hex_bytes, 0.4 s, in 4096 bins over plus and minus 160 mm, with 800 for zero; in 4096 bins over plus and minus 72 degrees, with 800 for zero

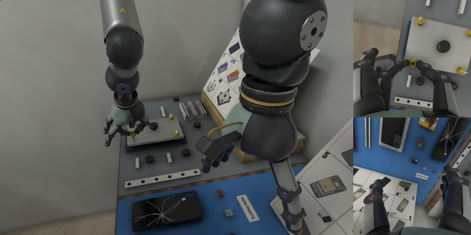R 100 271 225, 0 100 0, -57 0 82, 126, tips 0 -75 145, 23 74 147, 0 74 147, -23 74 147. L -162 383 547, -13 92 38, 95 0 31, 11, tips 0 17 144, 23 -78 145, 0 -12 147, -23 -79 144. Base. Camera 464, -3 53 85, 100 5 0

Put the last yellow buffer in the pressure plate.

8008008008008008000008008008008008008008008008008008008007D97FE865800800800FFE800800800800800800800800800800800800800800800
